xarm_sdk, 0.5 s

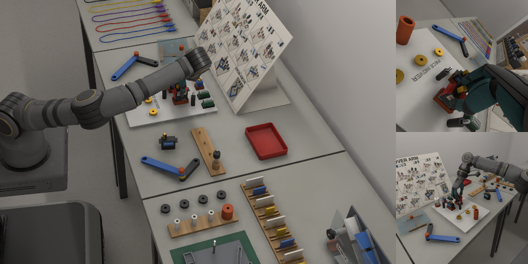R 543 87 58, 0 0 -100, -17 99 0, 14, tips 13 24 104, 19 50 105, 4 51 106. Camera 353 -1159 1134, 14 69 -71, 99 -16 4
arm.set_servo_cartesian([543.4, 87.2, 58.3, 179.8, 0.1, -170.4])
arm.set_gripper_position(150)
arm.move_thumb(13.4, 23.8, 104.0)
arm.move_index(19.3, 50.2, 105.5)
arm.move_middle(4.2, 51.0, 105.5)

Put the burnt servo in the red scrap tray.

arm.set_servo_cartesian([544.1, 86.9, 100.2, 179.9, 0.1, -170.6])
arm.set_gripper_position(0)
arm.move_thumb(16.0, 49.3, 93.3)
arm.move_index(17.0, 32.7, 97.2)
arm.move_middle(4.1, 42.3, 101.8)
